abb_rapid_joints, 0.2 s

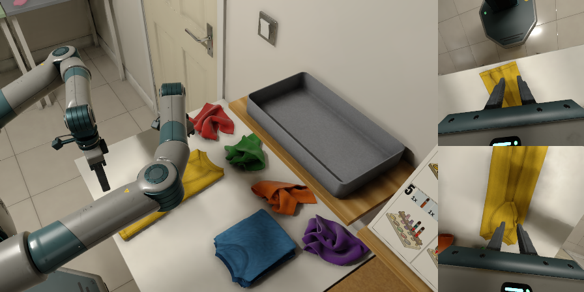R joints 97 7 -92 69 -83 91 -131, 685 29 118, 0 1 -100, -24 97 0, 33. L joints 94 27 -83 132 97 -87 101, 412 35 122, 0 -14 -99, 8 99 -14, 34. Torso joints 580. Base. Camera 310 -815 1115, 37 58 -73, 84 -54 0
T_ROB_R: MoveAbsJ [97.3,6.6,-92.2,69.5,-83.0,90.8,-130.8], vmax, fine, tool0;
T_ROB_R: g_MoveTo 33.0;
T_ROB_L: MoveAbsJ [94.4,26.7,-82.7,131.6,96.8,-86.6,101.0], vmax, fine, tool0;
T_ROB_L: g_MoveTo 33.8;
Set_torso [580.3];
Set_base [0.0,0.0,0.0];

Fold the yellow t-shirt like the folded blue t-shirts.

T_ROB_R: MoveAbsJ [98.0,11.3,-92.5,74.7,-82.2,91.2,-134.3], vmax, fine, tool0;
T_ROB_L: MoveAbsJ [95.7,30.8,-82.8,129.8,99.4,-89.8,89.6], vmax, fine, tool0;
